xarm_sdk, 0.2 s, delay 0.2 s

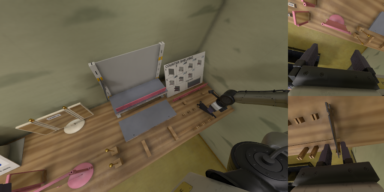R 168 -628 103, 0 0 -100, -14 -99 0, 29. L 351 341 439, 0 0 -100, 0 -100 0, 94. Head -35 58. Camera 216 -40 766, 43 -30 -85, -57 -82 0
right.set_servo_cartesian([168.3, -627.9, 103.1, -179.8, -0.1, -7.9])
right.set_gripper_position(259)
left.set_servo_cartesian([350.6, 340.5, 439.1, 180.0, 0.0, 0.0])
left.set_gripper_position(850)
head.move(-34.9, 58.0)

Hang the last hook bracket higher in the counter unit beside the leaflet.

right.set_servo_cartesian([168.4, -627.3, 57.9, -180.0, -0.1, -8.0])
left.set_servo_cartesian([350.8, 340.4, 439.3, 180.0, 0.0, 0.0])
head.move(-34.8, 58.0)
